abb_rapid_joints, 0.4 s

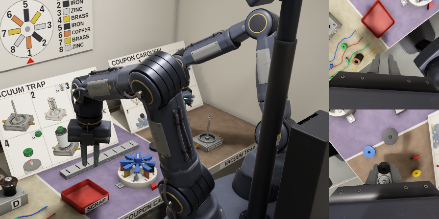R joints -6 28 2 100 -25 58 -48, 464 -189 130, 0 -1 -100, 94 -34 0, 28. L joints 4 0 2 115 -22 66 -38, 346 285 202, 0 0 -100, -71 -71 0, 20. Torso joints 505. Base. Camera -566 938 930, 62 -64 -45, -70 -71 5
T_ROB_R: MoveAbsJ [-6.3,28.3,1.6,99.6,-25.1,57.6,-47.6], vmax, fine, tool0;
T_ROB_R: g_MoveTo 28.4;
T_ROB_L: MoveAbsJ [4.1,0.2,1.5,114.7,-22.3,65.7,-38.3], vmax, fine, tool0;
T_ROB_L: g_MoveTo 19.8;
Set_torso [505.0];
Set_base [0.0,0.0,0.0];

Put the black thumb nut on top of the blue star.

T_ROB_R: MoveAbsJ [-14.5,32.5,7.7,100.5,-27.2,58.1,-50.0], vmax, fine, tool0;
T_ROB_R: g_MoveTo 0.0;
Set_base [0.0,-0.1,0.0];
